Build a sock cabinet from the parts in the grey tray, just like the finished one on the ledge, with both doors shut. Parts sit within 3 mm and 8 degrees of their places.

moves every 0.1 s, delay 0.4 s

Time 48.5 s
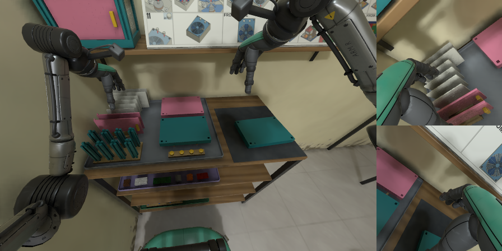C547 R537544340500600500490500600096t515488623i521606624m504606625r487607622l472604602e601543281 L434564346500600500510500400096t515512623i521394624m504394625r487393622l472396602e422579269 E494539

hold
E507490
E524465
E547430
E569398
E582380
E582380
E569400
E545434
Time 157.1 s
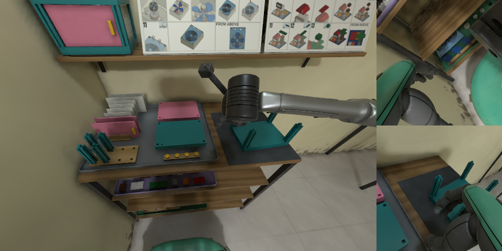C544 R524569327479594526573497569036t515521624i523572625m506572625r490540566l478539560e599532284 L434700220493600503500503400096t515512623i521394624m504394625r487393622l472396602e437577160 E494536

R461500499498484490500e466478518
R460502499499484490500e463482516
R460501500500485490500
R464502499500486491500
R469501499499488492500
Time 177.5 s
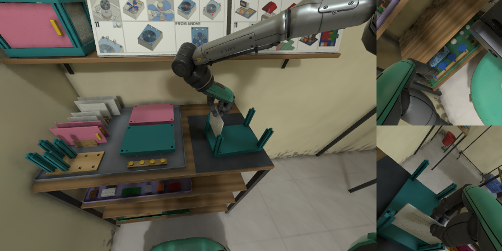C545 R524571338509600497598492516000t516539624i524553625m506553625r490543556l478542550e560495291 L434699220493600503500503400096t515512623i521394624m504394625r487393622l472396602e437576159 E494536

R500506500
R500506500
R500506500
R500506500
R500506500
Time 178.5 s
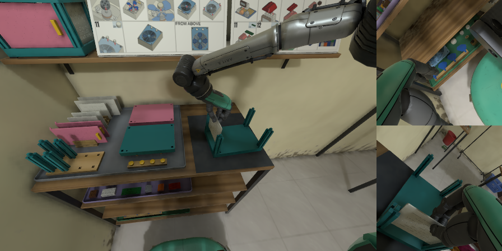C545 R524577338509600497598492516000t516539624i524553625m506553625r490543556l478542550e560497293 L434699220493600503500503400096t515512623i521394624m504394625r487393622l472396602e437576159 E494536

R500505500
R501506500
R501506500
R500505500
R499505500
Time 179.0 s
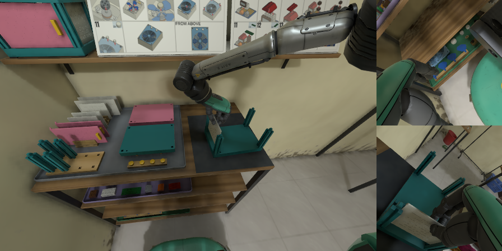C545 R524580338509600497598492516000t516539624i524553625m506553625r490543556l478542550e559499293 L434699220493600503500503400096t515512623i521394624m504394625r487393622l472396602e437576159 E494536

R500506500
R500506500e497500500
R500505500
R500505500
R500505500
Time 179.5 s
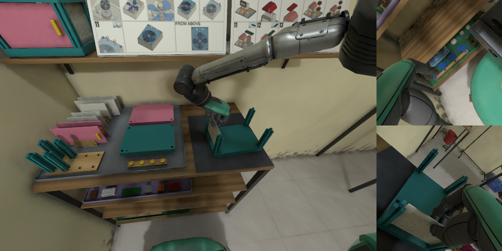C545 R524583338509600497598492516000t516539624i524553625m506553625r490543556l478542550e559500294 L434699220493600503500503400096t515512623i521394624m504394625r487393622l472396602e437576159 E494536

R500505500
R500499500
R500499500
hold
hold
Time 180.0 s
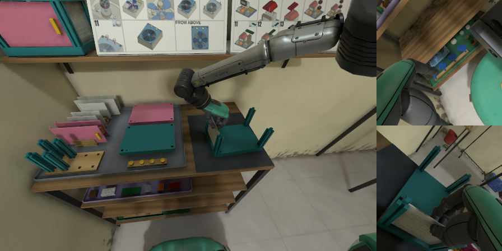C545 R524585338509600497598492516000t516539624i524553625m506553625r490543556l478542550e558500294 L434699220493600503500503400096t515512623i521394624m504394625r487393622l472396602e437576159 E494536

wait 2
Rt501509497i498495498m500496498
Rt500502500i500499500m500499500
Rt500499500i500501500m500501500
Rt500499500i500501500m500502500
Rt500498500i500502500
Rt500498500i500503500m500503500
Rt500495500i500506500m500505500r500499502l500499501
Rt500497500m500505500r500497503l501498505
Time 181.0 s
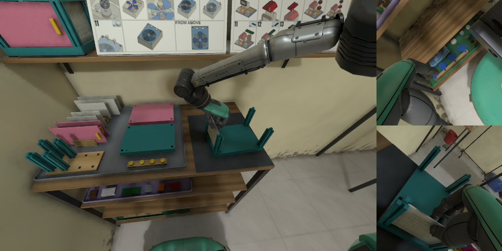C545 R524585338509600497598492516003t515537624i524554626m507555625r490543556l478542550e558500294 L434699220493600503500503400096t515512623i521394624m504394625r487393622l472396602e437576159 E494536

Rt500498500r500498506l500499504
Rt500499500r500499504l501498504
Rl501499504
Rr500500502l501499504
Rr500500502
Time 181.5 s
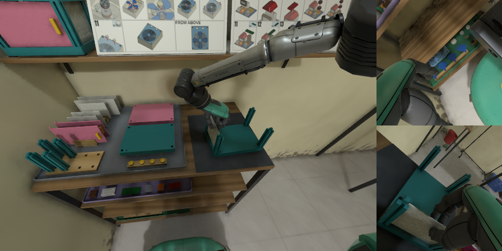C545 R524585337509600497598492516012t515533624i524561626m507561625r490540559l478540554e558500294 L434699220493600503500503400096t515512623i521394624m504394625r487393622l472396602e437576159 E494536

Rr500500502
Rr500500502l500500501
R500499499r500500502
R500496499r500500502
R500492500
R500487500500499500500e500491497
R498484500500498500500
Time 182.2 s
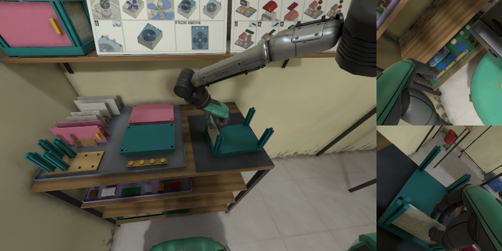C545 R524585337509600497598492516013t515533624i524561626m507561625r490540564l479539559e558500294 L434699220493600503500503400096t515512623i521394624m504394625r487393622l472396602e437576159 E494536

R493484500501495500500
R488490499501490499500
R482491500502486498500
R479495500502483498500
R478497499503482498500e494500500
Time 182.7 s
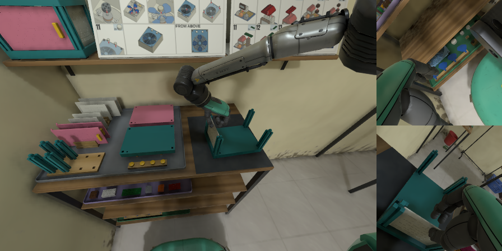C544 R523581338509600498598492519013t515533624i524561626m507561625r490540566l479539559e558498294 L434701221493600503500503400096t515512623i521394624m504394625r487393622l472396602e436578161 E494536

R478497499503481499500e498503502
R478497500503482499500e498503502
R478496501503482499500e498503502
R478498500502482498500e498506503
R478497500503482498500e498502501
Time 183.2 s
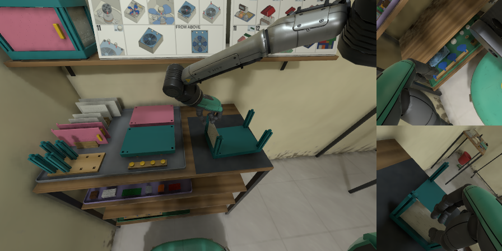C544 R513578338512599505588488546013t515533624i524561626m507561625r490540566l479539559e555497293 L434701221493600503500503400096t515512623i521394624m504394625r487393622l472396602e437577160 E494536

R478497499503482499500e497499500
R478496499503481499500e499502501
R479496500503481498500e501505502
R479498500502482498500e500504502
R479496501503482499500e499500500
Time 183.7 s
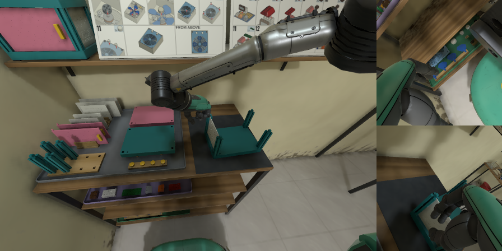C544 R503577339512599512571483569013t515533624i524561626m507561625r490540566l479539559e553498294 L434701221493600503500503400096t515512623i521394624m504394625r487393622l472396602e437577160 E494536

R479496500503482499500e502503501
R480498499502482499500e504509504
R482496501502484499500e503505502
R487496501502489499500
R492501499501493500500
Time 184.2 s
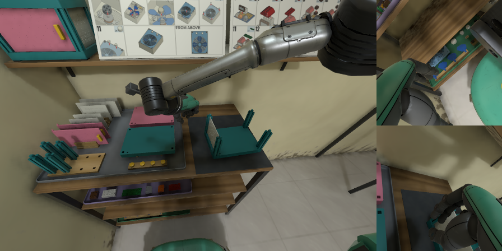C544 R491575339510597521544477587013t515533624i524561626m507561625r490540566l479539559e553500294 L434701221493600503500503400096t515512623i521394624m504394625r487393622l472396602e437578160 E494536

R496497500
hold
R500500500500500500500
hold
B501501502
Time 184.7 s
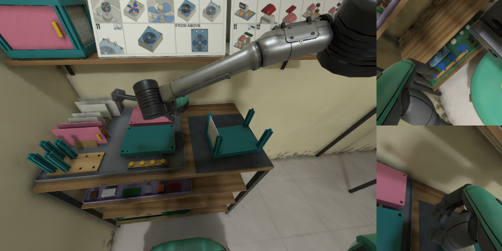C544 R484573339506597525524474594013t515533624i524561626m507561625r490540566l479539559e554500295 L434700221493600503500503400096t515512623i521394624m504394625r487393622l472396602e437577160 E494536

B506507512
B514517528
B522528545
R494502503500500499500 B528537558
B532542567
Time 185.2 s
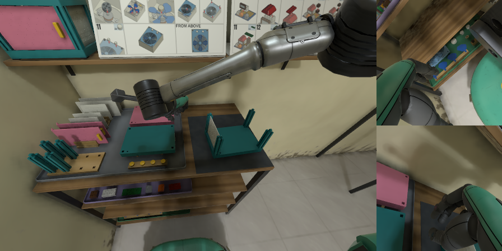C544 R484573339506597525524474594013t515533624i524561626m507561625r490540566l479539559e553500295 L433700221493600503500503400096t515512623i521394624m504394625r487393622l472396602e436577160 E494536

B533544570
B531542567
B527536558
B521527545
B513517528
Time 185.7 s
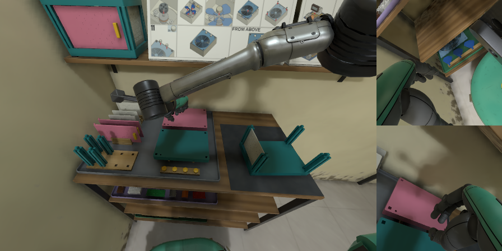C544 R484574339506597525524474594013t515533624i524561626m507561625r490540566l479539559e554500294 L434700220493600503500503400096t515512623i521394624m504394625r487393622l472396602e437577159 E494536

hold
hold
R504498498
hold
hold
